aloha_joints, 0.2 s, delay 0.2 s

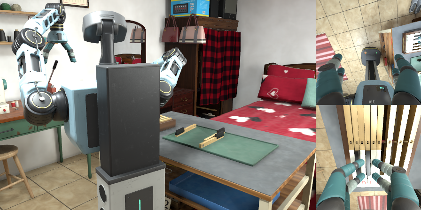R joints -42 133 23 91 -58 66 7, 501 -370 97, 0 -1 -100, -98 -20 0, 16, tips 19 -16 131, 19 16 131, -19 16 131, -19 -16 131. L joints 139 3 -111 42 -44 115 -49, 475 60 429, 0 0 -100, 0 -100 0, 112, tips 19 66 131, 19 -66 131, -19 -66 131, -19 66 131. Torso joints 615. Base. Camera -874 406 520, 81 -54 -23, -56 -83 0
[2.426, 0.044, -1.932, 0.738, -0.763, 2.007, -0.853, 1.00, 0.019, 0.066, 0.131, 0.019, -0.066, 0.131, -0.019, -0.066, 0.131, -0.019, 0.066, 0.131, -0.734, 2.316, 0.404, 1.584, -1.006, 1.147, 0.116, 0.14, 0.019, -0.016, 0.131, 0.019, 0.016, 0.131, -0.019, 0.016, 0.131, -0.019, -0.016, 0.131, 0.615, 0.000, 0.000, 0.000]

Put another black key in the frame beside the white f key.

[2.427, 0.046, -1.932, 0.742, -0.762, 2.005, -0.851, 1.00, 0.019, 0.066, 0.131, 0.019, -0.066, 0.131, -0.019, -0.066, 0.131, -0.019, 0.066, 0.131, -0.704, 2.277, 0.404, 1.570, -1.019, 1.194, 0.149, 0.15, 0.019, -0.015, 0.131, 0.019, 0.016, 0.131, -0.019, 0.016, 0.131, -0.019, -0.016, 0.131, 0.615, 0.000, 0.000, 0.000]
